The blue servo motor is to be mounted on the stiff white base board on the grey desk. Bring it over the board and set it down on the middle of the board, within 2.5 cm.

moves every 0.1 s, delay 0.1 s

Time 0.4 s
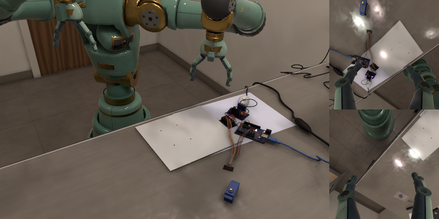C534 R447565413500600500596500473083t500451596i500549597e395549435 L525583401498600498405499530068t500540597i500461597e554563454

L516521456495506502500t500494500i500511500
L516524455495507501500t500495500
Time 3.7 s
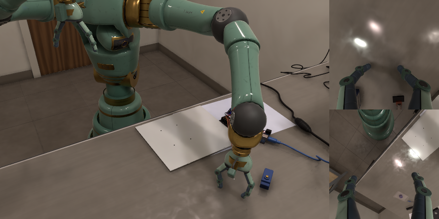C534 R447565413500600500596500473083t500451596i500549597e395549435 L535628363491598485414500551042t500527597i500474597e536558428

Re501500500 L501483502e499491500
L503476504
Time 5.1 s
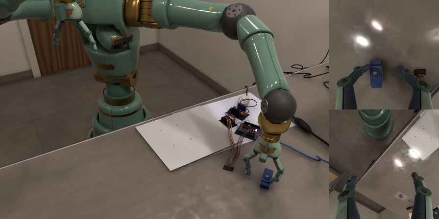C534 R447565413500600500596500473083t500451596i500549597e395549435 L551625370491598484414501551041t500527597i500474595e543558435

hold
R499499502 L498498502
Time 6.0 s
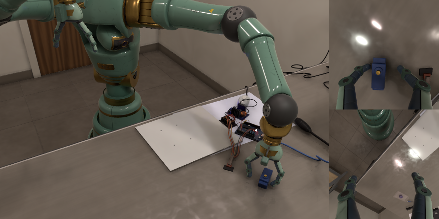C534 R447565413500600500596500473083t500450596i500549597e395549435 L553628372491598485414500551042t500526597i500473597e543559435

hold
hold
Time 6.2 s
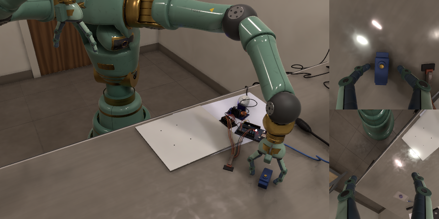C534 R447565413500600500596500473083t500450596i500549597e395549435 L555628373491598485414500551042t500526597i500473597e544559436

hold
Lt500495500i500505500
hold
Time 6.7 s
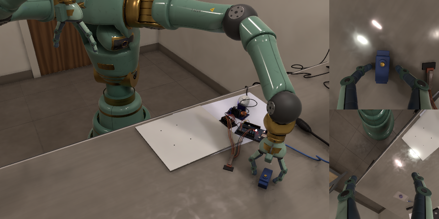C534 R447565413500600500596500473083t500450596i500549597e395549435 L555628373491598485414500551036t500523597i500476597e544559436

Lt500495500i500505500
Lt500495500i500505500
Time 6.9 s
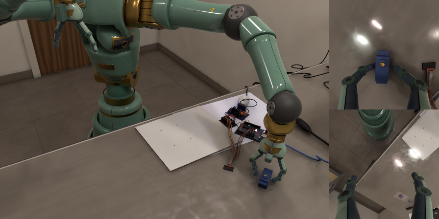C534 R447565413500600500596500473083t500450596i500549597e395549435 L555628373491598485414500551030t500520597i500479597e544559436

Lt500495500i500505500
Lt500495500i500505500
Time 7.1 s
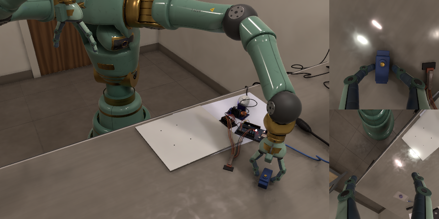C534 R447565413500600500596500473083t500450596i500549597e395549435 L555628373491598485414500551024t500517597i500482597e544559436

Lt500495500i500505500
Lt500495500i500505500
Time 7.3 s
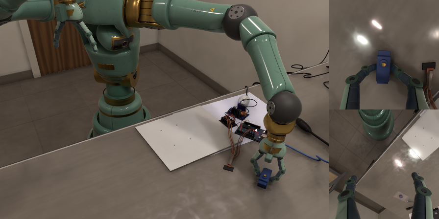C534 R447565413500600500596500473083t500450596i500549597e395549435 L555628373491598485414500551019t500514597i500484597e544559436

Lt500497499i500504499
Lt500492497i500512496
Lt500487494i500519491
Lt500486493i500521490
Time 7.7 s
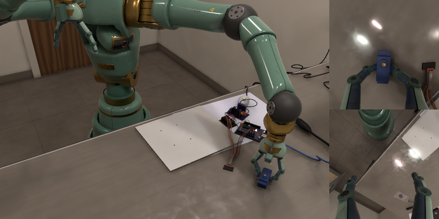C534 R447565413500600500596500473083t500450596i500549597e395549435 L555628373491598485414500551016t500512597i500485597e544559436

Lt500485493i500521490
hold
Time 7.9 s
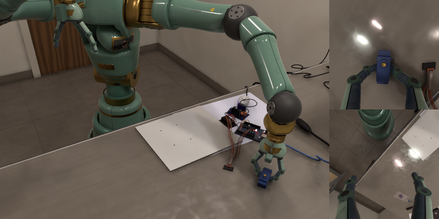C534 R447565413500600500596500473083t500450596i500549597e395549435 L555628373491598485414500551015t500512596i500486597e544559436

hold
L498489503
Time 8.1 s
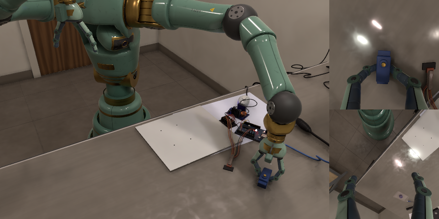C534 R447565413500600500596500473083t500450596i500549597e395549435 L555628373491598485414500551015t500512596i500486597e544559436

L496479506
L490472514
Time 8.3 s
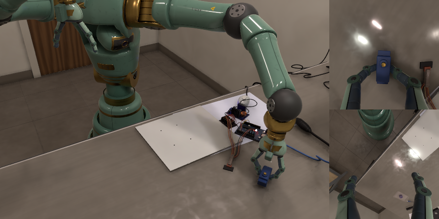C534 R447565413500600500596500473083t500450596i500549597e395549435 L555625373491598485414500551015t500512596i500486597e545558437

L482469523501500500500
L473473532e524525541
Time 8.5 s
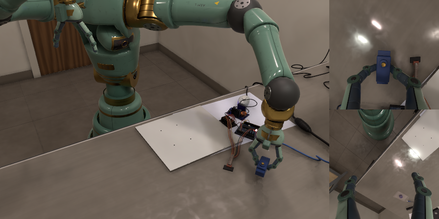C534 R447565413500600500596500473083t500450596i500549597e395549435 L552619377491598485414500551015t500512596i500486597e548556441

L465478536e519557540
L463483538e508563533
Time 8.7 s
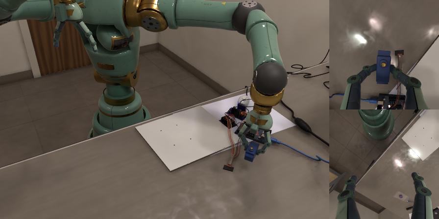C534 R447565413500600500596500473083t500450596i500549597e395549435 L546614384490599486414499551015t500512596i500486596e553561451

L464489541
L464495543500500499500
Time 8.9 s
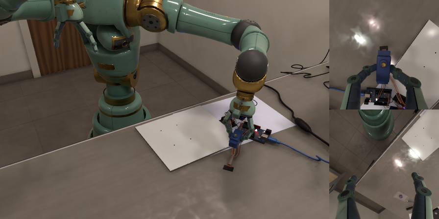C534 R447565413500600500596500473083t500450596i500549597e395549435 L538611391491598485414500551015t500512596i500486596e555575458

L463500543
L463507542
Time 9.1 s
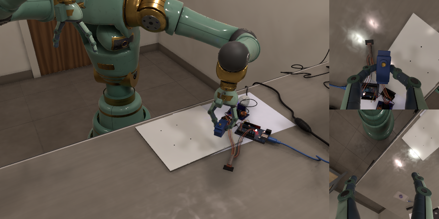C534 R447565413500600500596500473083t500450596i500549597e395549435 L530611400492598485414500551015t500512596i500486596e554584463

L464512540
L469518534
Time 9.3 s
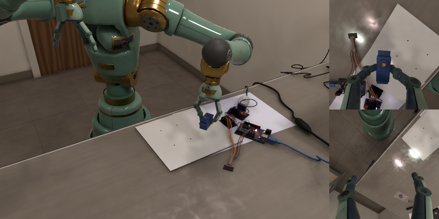C534 R447565413500600500596500473083t500450596i500549597e395549435 L522613409492599485414500551015t500512596i500486596e553589468

L476522526
L485522516
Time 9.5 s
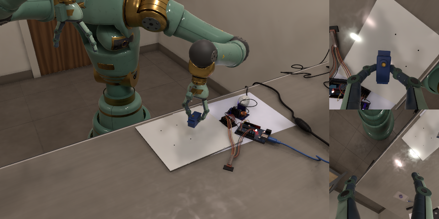C534 R447565413500600500596500473083t500450596i500549597e395549435 L517616414492599485414500551015t500512596i500486596e552593472

L493518509
L497510504
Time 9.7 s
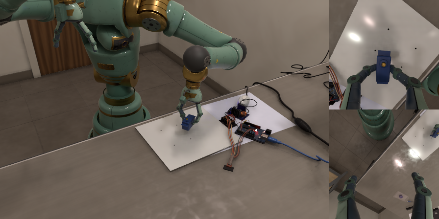C534 R447565413500600500596500473083t500450596i500549597e395549435 L514622418491599485414500551015t500512596i500486596e551595475

hold
hold
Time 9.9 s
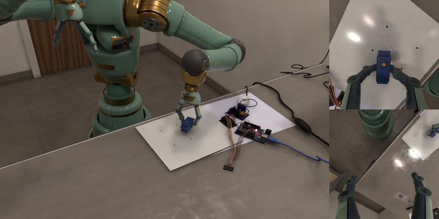C534 R447565413500600500596500473083t500450596i500549597e395549435 L513624419491599485414500551015t500512596i500486596e551596476

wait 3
L500499500
hold
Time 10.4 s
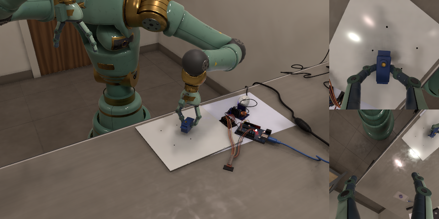C534 R447565413500600500596500473083t500450596i500549597e395549435 L513624419491599485414500551015t500512596i500486596e551596476

hold
hold
L500502501
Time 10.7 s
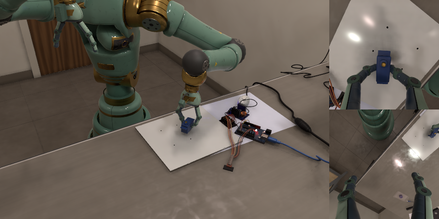C534 R447565413500600500596500473083t500450596i500549597e395549435 L513624418491599485414500551015t500512596i500486596e551596476

L499505501
L499505501
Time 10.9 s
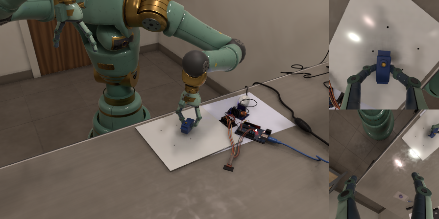C534 R447565413500600500596500473083t500450596i500549597e395549435 L513625418491599485414500551015t500512596i500486596e551596476

L500503501
L500502501
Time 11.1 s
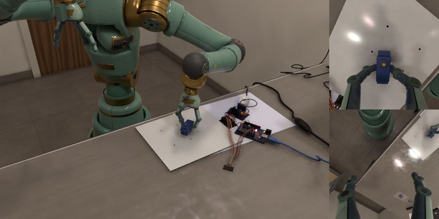C534 R447565413500600500596500473083t500450596i500549597e395549435 L513626418491599485414500551015t500512596i500486596e551597476

hold
hold
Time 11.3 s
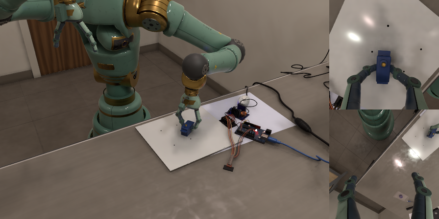C534 R447565413500600500596500473083t500450596i500549597e395549435 L513626418491599485414500551015t500512596i500486596e550597477

hold
Lt500493497i500511496
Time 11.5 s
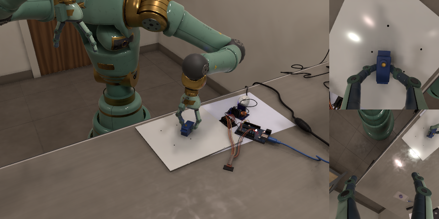C534 R447565413500600500596500473083t500450596i500549597e395549435 L513626418491599485414500551015t500512596i500486596e550597477

Lt500501500i500501500
Lt500502500i500498500
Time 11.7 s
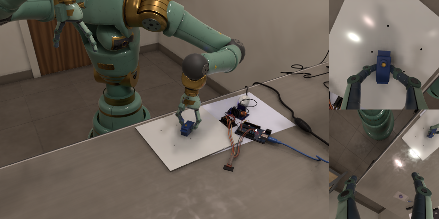C534 R447565413500600500596500473083t500450596i500549597e395549435 L513626418491599485414500551016t500512596i500486597e550597477

Lt500504500i500496500
L500500502t500508500i500492500
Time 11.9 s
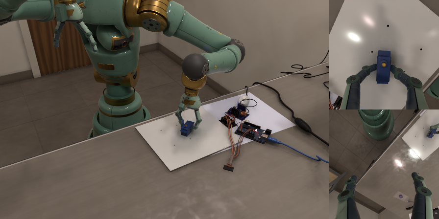C534 R447565413500600500596500473083t500450596i500549597e395549435 L513626418491599485414500551018t500514596i500485597e550597477

Lt500508500
L499499501t500505500i500496500
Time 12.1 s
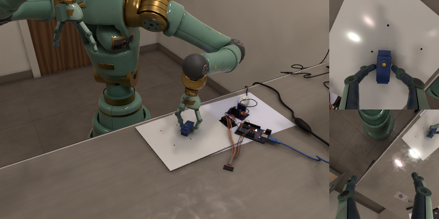C534 R447565413500600500596500473083t500450596i500549597e395549435 L513627418491599485414500551027t500518596i500481597e550597477

Li500499500
L500493501t500508500i500493500
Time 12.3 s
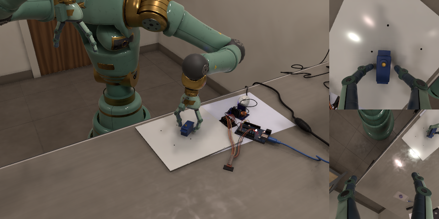C534 R447565413500600500596500473083t500450596i500549597e395549435 L513626418491599485414500551033t500521596i500478597e550597477

L500482502
L500468503e506489492
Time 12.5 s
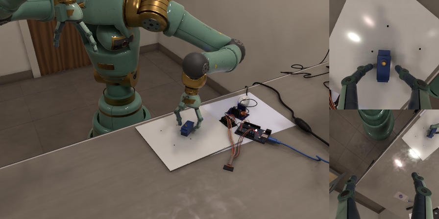C534 R447565413500600500596500473083t500450596i500549597e395549435 L513625418491599485414500551038t500525597i500476597e550597477

L501456503e511476488
L501453504e512469487
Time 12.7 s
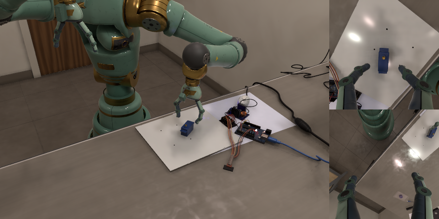C534 R447565413500600500596500473083t500450596i500549597e395549435 L514617419491598485414500551046t500529596i500472597e551595475

L501458504i500499500e509473488
L501470503e506483492
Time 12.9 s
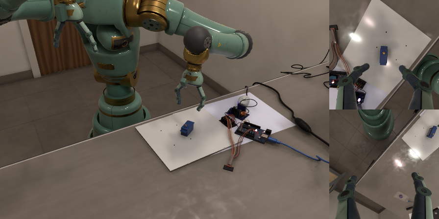C534 R447565413500600500596500473083t500450596i500549597e395549435 L514607419491599485414500551047t500529596i500472597e554588472

L500485502
hold
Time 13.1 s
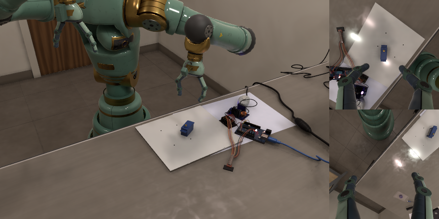C534 R447565413500600500596500473083t500450596i500549597e395549435 L514602420491599485414500551047t500529596i500471597e555584471

hold
hold
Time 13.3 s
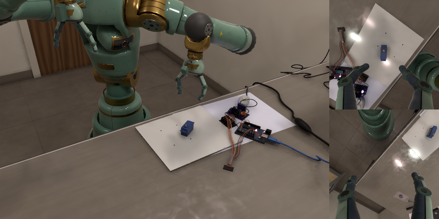C534 R447565413500600500596500473083t500450596i500549597e395549435 L514601420491599485414500551047t500529596i500471597e555584470

hold
hold
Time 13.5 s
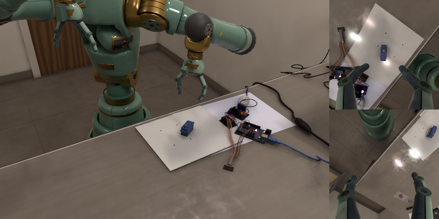C534 R447565413500600500596500473083t500450596i500549597e395549435 L514602420491599485414500551047t500529596i500471597e555584470

hold
hold
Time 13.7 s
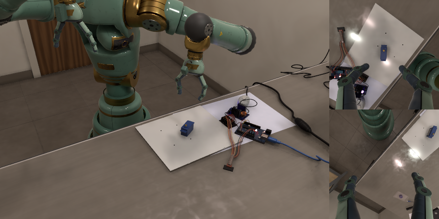C534 R447565413500600500596500473083t500450596i500549597e395549435 L514602420491599485414500551047t500529596i500471597e555584470

hold
hold
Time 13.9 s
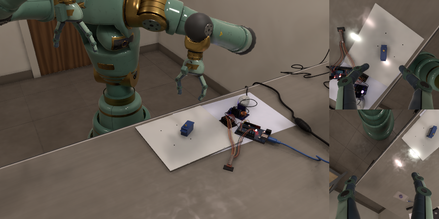C534 R447565413500600500596500473083t500450596i500549597e395549435 L514602420491599485414500551047t500529596i500471597e555584470

done
